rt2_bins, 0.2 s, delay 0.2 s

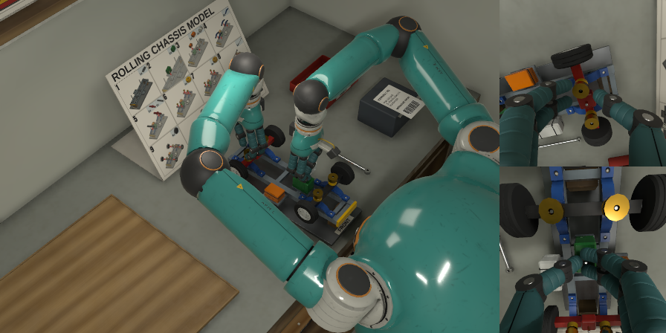R 391 -55 107, 0 0 -100, -8 100 0, 0, tips 0 -9 144, 12 5 144, -12 5 144. L 531 -12 128, 0 0 -100, 97 -26 0, 25, tips 0 21 145, 12 -21 147, -12 -20 147. Base. Camera -257 808 1315, 46 -49 -74, -73 -68 -1

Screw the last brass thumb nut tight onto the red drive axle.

0 128 128 128 128 128 128 255 128 128 128 128 128 128 128 128 128 128 129 127 128 128 215 205 128 128 128 128 128 128 128 128 128 128 128 128
